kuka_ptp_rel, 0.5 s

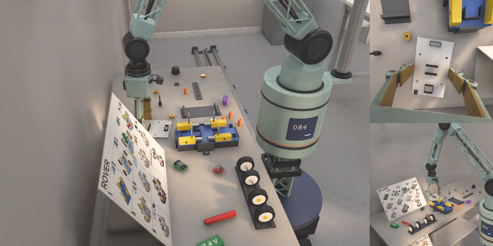R joints 80 38 117 0 25 -159, 142 -667 19, 0 0 -100, 98 -19 0, 115. Torso joints 104. Base. Camera 1237 -593 798, -81 6 -58, 10 99 -3

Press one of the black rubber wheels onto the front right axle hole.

PTP_REL {A1 -0.06, A2 -0.14, A3 0.32, A4 -0.03, A5 -0.50, A6 0.11}
GRIP(128.8)
